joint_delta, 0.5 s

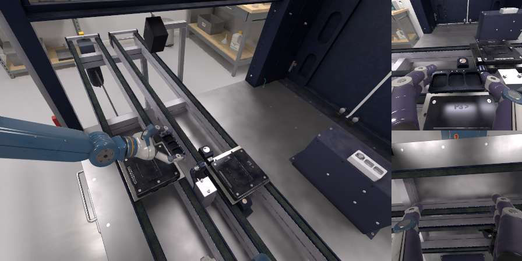R joints 141 -12 51 9 -88 -82, 632 -112 268, 0 0 -100, 1 100 0, 126, tips 0 -75 146, 12 74 147, -12 74 147. L joints 152 13 101 3 12 69, 740 296 234, 89 2 -46, -3 -100 -10, 89, tips 0 55 146, 12 -46 147, -12 -56 146. Torso joints 576. Camera 549 -55 759, 42 52 -74, 85 -52 11

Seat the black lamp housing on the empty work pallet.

L576554644563571389485t500495501i500499500m500509501
